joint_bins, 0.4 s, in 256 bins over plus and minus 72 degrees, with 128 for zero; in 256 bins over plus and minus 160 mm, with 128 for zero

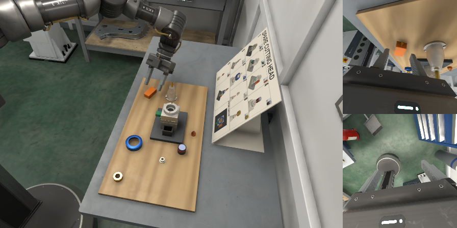R joints -33 138 46 113 -74 36 150, 453 -358 307, 0 0 -100, 0 -100 0, 110. L joints 97 59 -134 53 -77 59 -26, 434 567 52, -13 -57 -81, 97 -23 0, 56. Torso joints 769. Camera 741 -115 719, -20 63 -75, 94 35 5

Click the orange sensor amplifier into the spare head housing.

128 128 128 128 128 128 128 255 123 130 134 131 132 124 132 131 128
